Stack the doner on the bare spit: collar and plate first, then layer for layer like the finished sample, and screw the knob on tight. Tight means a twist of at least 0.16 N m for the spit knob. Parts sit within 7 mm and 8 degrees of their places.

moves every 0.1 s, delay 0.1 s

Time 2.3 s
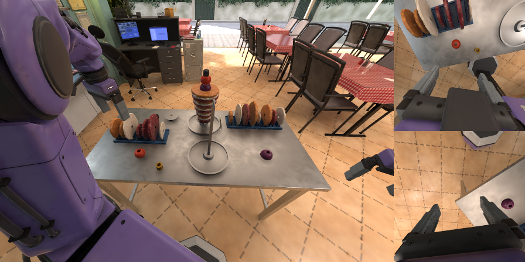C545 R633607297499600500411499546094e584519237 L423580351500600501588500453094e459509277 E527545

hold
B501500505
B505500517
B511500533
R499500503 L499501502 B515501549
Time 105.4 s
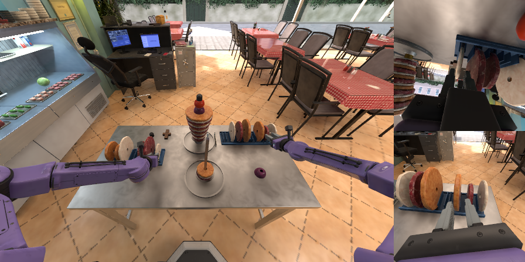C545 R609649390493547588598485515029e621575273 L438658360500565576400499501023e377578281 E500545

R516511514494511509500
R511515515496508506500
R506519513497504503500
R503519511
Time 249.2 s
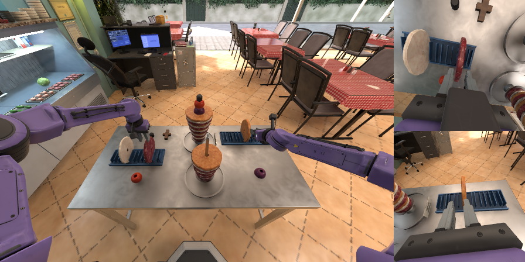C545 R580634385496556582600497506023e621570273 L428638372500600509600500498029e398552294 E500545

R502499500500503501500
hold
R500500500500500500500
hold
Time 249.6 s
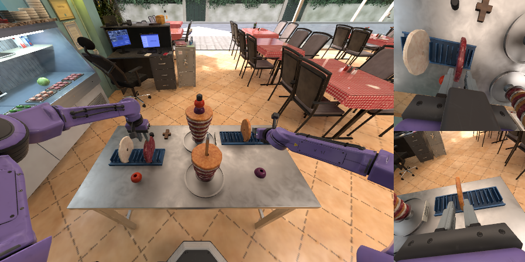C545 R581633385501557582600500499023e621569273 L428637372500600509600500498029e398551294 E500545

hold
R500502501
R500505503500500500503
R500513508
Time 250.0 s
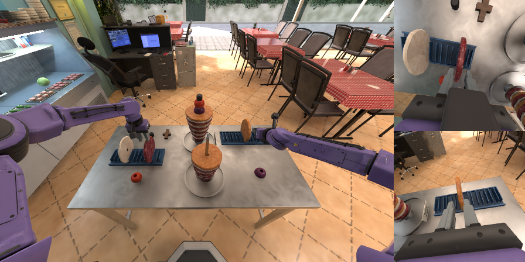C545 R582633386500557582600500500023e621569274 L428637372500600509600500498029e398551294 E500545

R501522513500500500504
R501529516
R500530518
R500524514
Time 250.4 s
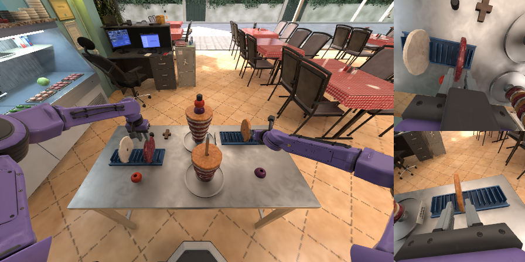C545 R582641390500557582600500500029e618572278 L428637372500600509600500498029e398551294 E500545

R500515509
R500507503
hold
hold
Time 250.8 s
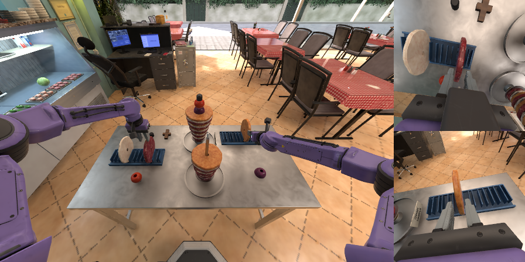C545 R582647394500557582600500500029e615575283 L428637372500600509600500498029e398551294 E500545

R500500500
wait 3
L500501500
L500503500500500500503
L500507500
L500511500500500500496
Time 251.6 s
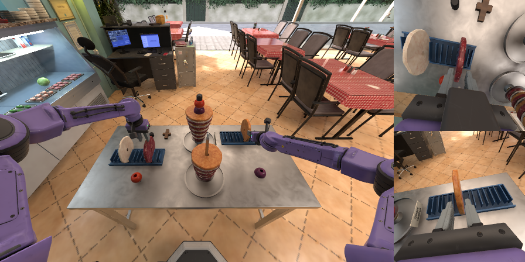C545 R582647394500557582600500500029e615575283 L428638372500600509600500498032e398552294 E500545

L500515501
L500517502
L500518502
L500517501
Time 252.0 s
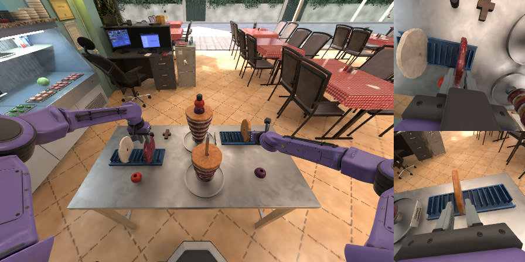C545 R582647394500557582600500500029e615575283 L428643372500600509600500498028e399554296 E500545

L500513501
L500507501
hold
hold
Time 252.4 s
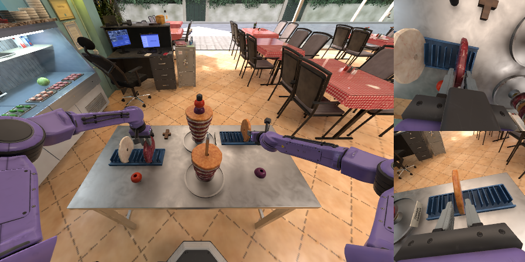C545 R582647394500557582600500500029e615575283 L428648373500600509600500498028e400556297 E500545

hold
L500500499500500500472
hold
hold
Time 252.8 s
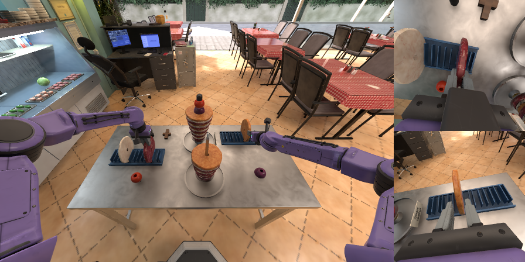C545 R582647394500557582600500500029e615575283 L428648373500600509600500498016e400556297 E500545

L499500500
hold
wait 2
L500498500
L501496499
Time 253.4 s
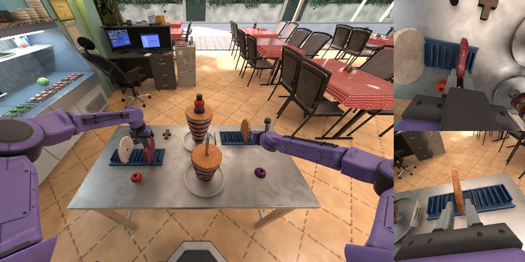C545 R582647394500557582600500500029e615575283 L428648373501600509600500498016e400556297 E500545

L501488498
L501479497
L500470496501500500500e493487490
L501463496502501500500e491485488
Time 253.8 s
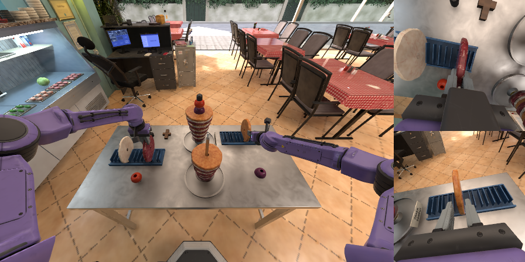C545 R582647394500557582600500500029e615575283 L428643372500600509600500498016e400554296 E500545

L501457496504502500500
L501452496505504499500
L500447495507505499500
L501443493508506498500e485481474
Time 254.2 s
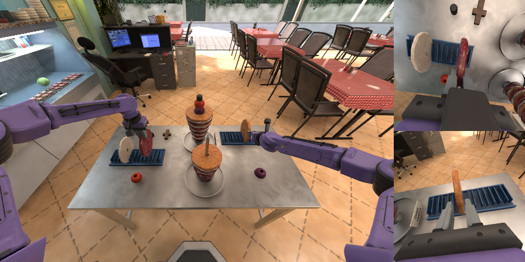C545 R582648394500557582600500500029e615576283 L428631371501599513600500496016e396548290 E500545

L504446493509506497500e482486473
L506452493510506494500
L510464494511507491500
L513475493511507488500
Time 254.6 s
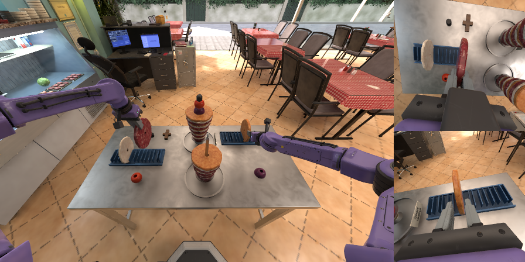C545 R582648394500557582600500500029e615576283 L430609368508596526599495487016e390542281 E500545

L517482493512507486500
L519484493512507485500
L519485492513508484500
L519485492513508484500
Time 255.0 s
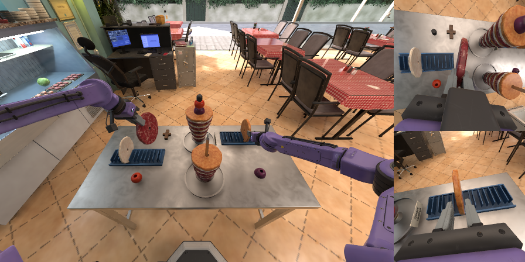C545 R582648394500557582600500500029e615576283 L436602366527588538595481476016e381546272 E500545

L518485492512507484500
L518486492512507484500
L519486491512507484500
L519485490511507484500
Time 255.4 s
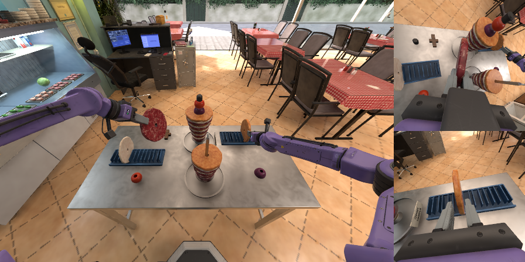C545 R582648394500557582600500500029e615576283 L443597363549573548587467463016e373554265 E500545

L518485490508507484500
L517487490504506484500
L516489491499505483500
L516492490493504483500
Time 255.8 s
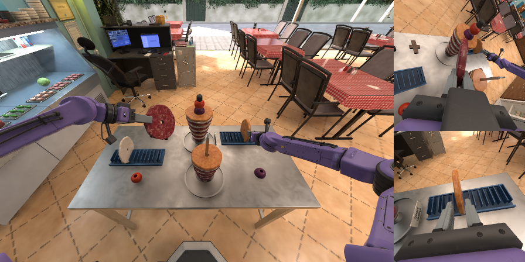C545 R582648394500557582600500500029e615576283 L450592359566557549575454452016e369561261 E500545

L516493490490504483500
L516494489488504484500
L516494489487504484500
L516493489487504484500
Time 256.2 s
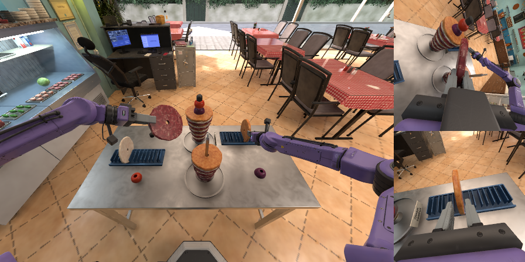C545 R582648394500557582600500500029e615576283 L455590356578548539562435456016e368564262 E500545

L516493490487504483500
L516493490487504483500
L515493490487504483500
L515492490487503483500
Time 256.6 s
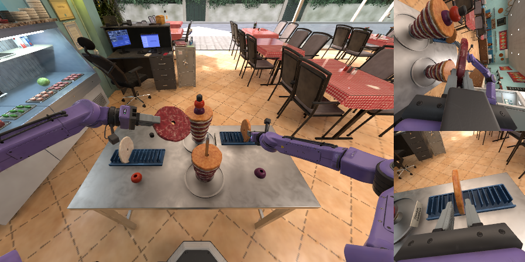C545 R582648394500557582600500500029e615576283 L462587351590535525542415467016e369565264 E500545

L515492490487503483500
L515492490487504484500
L514493491487504484500
L515493491488504484500
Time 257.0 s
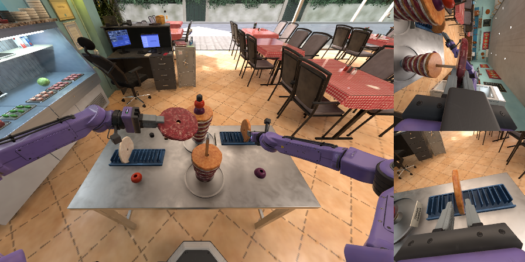C545 R582648394500557582600500500029e615576283 L467585348596521517524405480016e370567267 E500545

L518495491489503486500
L522497490491503488500
L528501489494502492500
L534504489497502495500e507507515
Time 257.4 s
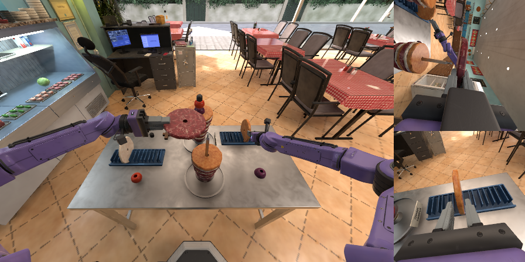C545 R582648394500557582600500500029e615576283 L475583345599504511505400495016e371570270 E500545

L537506488498502497500
L538507489
L533507490499501498500
L527506492
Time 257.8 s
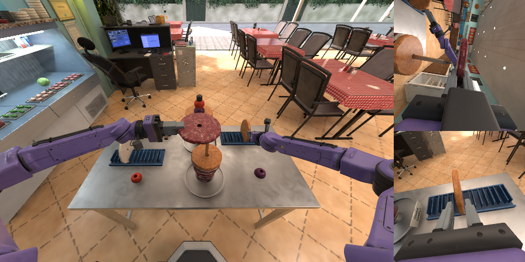C545 R582648394500557582600500500029e615576283 L488586341600501509501400498016e374572276 E500545

L518504495
L511501497
hold
L501500499
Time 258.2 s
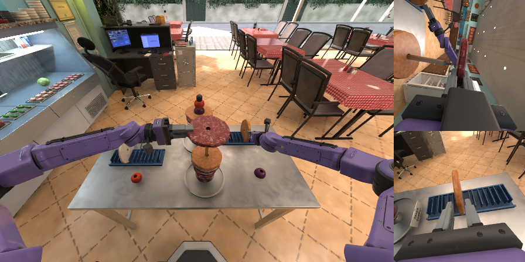C545 R582648394500557582600500500029e615576283 L495587339600501508501400498016e377572280 E500545

L500500499500501499500
hold
hold
hold
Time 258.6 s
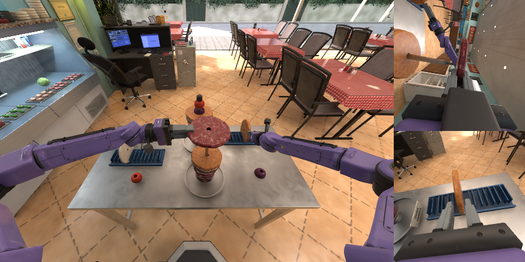C545 R582648394500557582600500500029e615576283 L495588339600501508501400498016e377572281 E500545

hold
L500501499
L500504499500500498500
L500509500
L500513500
L501517500
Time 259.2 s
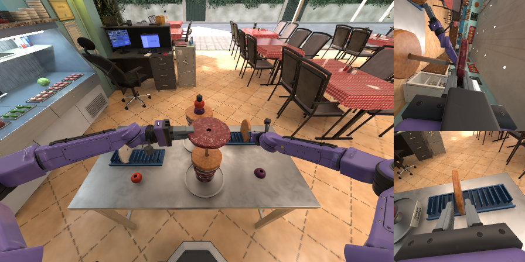C545 R582648394500557582600500500029e615576283 L495589339600500508500400498016e377574281 E500545

L501519500
L501520500
L500521499
L500522499
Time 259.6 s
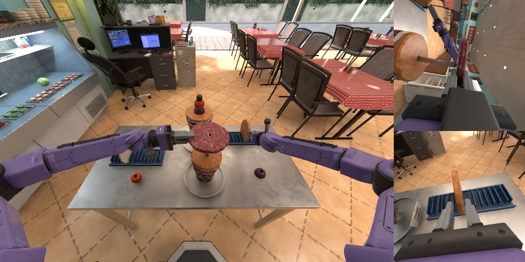C545 R582648394500557582600500500029e615576283 L496596339600500508500400498016e378577282 E500545

L500527500
L500531500
L499535500
L499535500
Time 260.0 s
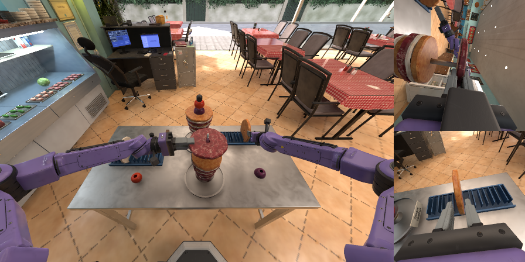C545 R582648394500557582600500500029e615576283 L495605339600500508500400498016e379581284 E500545

L500532499500499500500
L500525499
L500517498
L499509499
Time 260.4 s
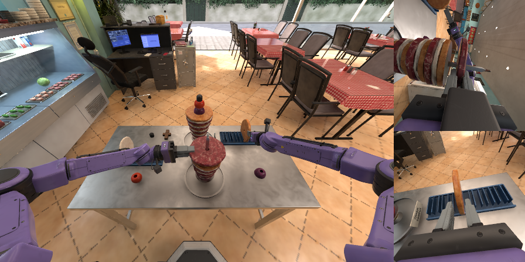C545 R582648394500557582600500500029e615576283 L495619339600500508500400498016e380587285 E500545

hold
hold
hold
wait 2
L500498500500500500514
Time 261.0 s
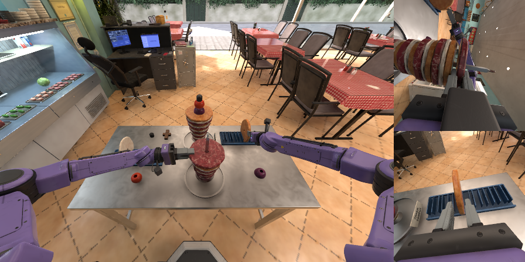C545 R582648394500557582600500500029e615576283 L495621339600500508500400498016e381588285 E500545

L499497500500500500508
hold
hold
L498499500
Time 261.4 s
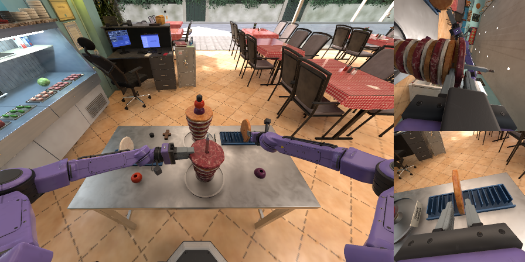C545 R582648394500557582600500500029e615576283 L495621339600501508501400498024e380587285 E500545

L496499499
L491499498
L486499498
L482499498
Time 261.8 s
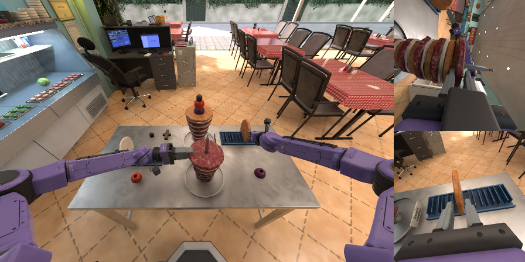C545 R582648394500557582600500500029e615576283 L494621339600500508501400498024e380587284 E500545

L479499498
L475498498
L473497498
L478498498
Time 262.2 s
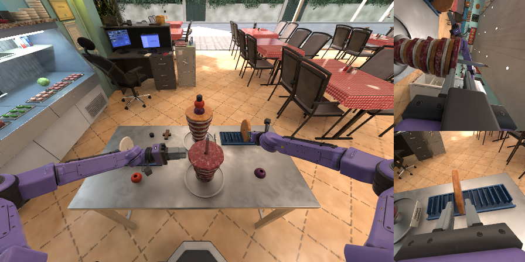C545 R582648394500557582600500500029e615576283 L485620338600500509501400498024e376586280 E500545

L486499499
L493499500
hold
hold
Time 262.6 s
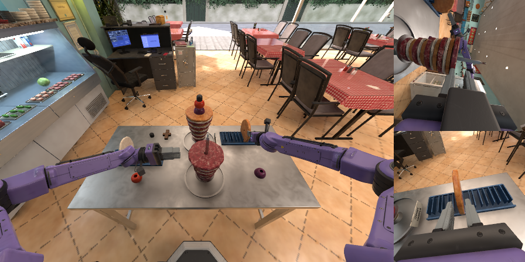C545 R582648394500557582600500500029e615576283 L480620338600500508501400498024e374585276 E500545

hold
L500501500500501500500
L499503501501502502500
L498509502503505507500
L494516504506508513500
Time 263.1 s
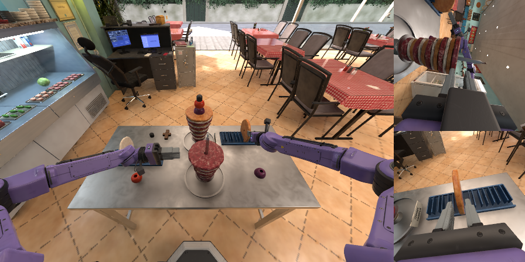C545 R582648394500557582600500500029e615576283 L479620338600502507502400498024e374584277 E500545

Re500501500 L487523507507511520500e510481515
L476529514508512527500e512472516
L461532521509512535500e515464518
L442532529508510542500e517459515
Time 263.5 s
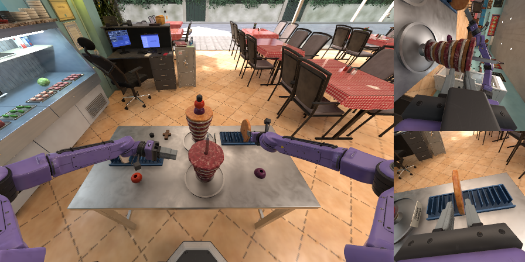C545 R582647394500557582600500500029e615576283 L473629341596528494527405486024e377578281 E500545

L418525538506506549500
L395513546505499554500
L377494549505491556500e519451502
L371474545505485554500e517455497
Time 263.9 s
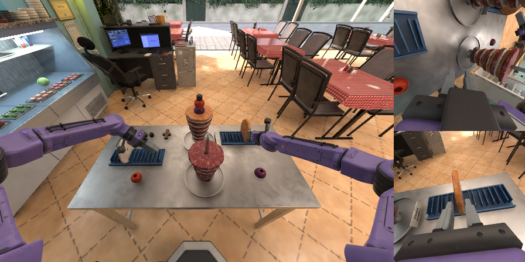C545 R582647394500557582600500500029e615576283 L442638356561579494576439477024e383562286 E500545

L379459536505483548500e516461495
L400454526505484538500e514468495
L430462516505487527500e510478495
L462477508503492515500
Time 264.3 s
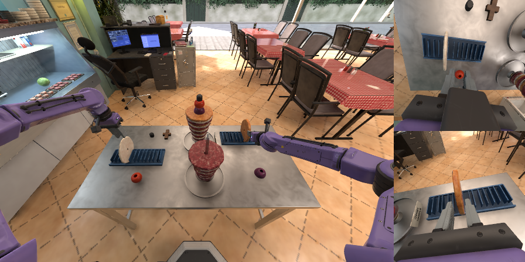C545 R582647394500557582600500500029e615576283 L400624369510599507599491494024e389548284 E500545

L485491503
hold
L500501500500500501500
hold
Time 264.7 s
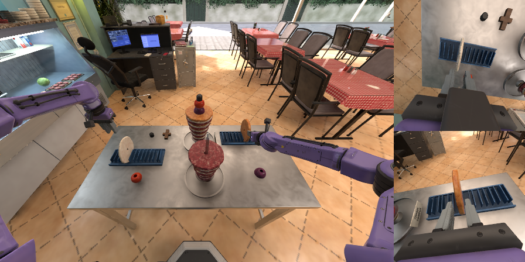C545 R582647394500557582600500500029e615576283 L393620370500600510600500498024e390545283 E500545

hold
L501501500
L500504500
L500512501
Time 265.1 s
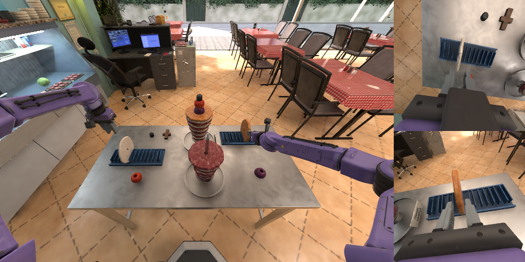C545 R582647394500557582600500500029e615576283 L393621370500600510600500498024e390545283 E500545

L500521502
L500529503
L500532503
L500530502
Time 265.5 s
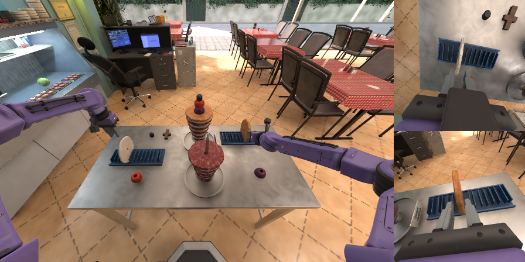C545 R582647394500557582600500500029e615576283 L393629371500600509600500498024e391547285 E500545

L500526502
L500517501
L500509500
L500503500
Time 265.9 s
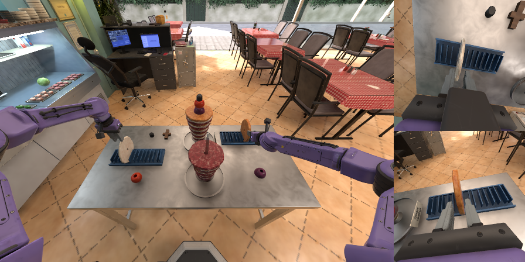C545 R582647394500557582600500500029e615576283 L393638372500600509600500498024e391551288 E500545

hold
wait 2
L500501500
L500502500500500500503
L500506500
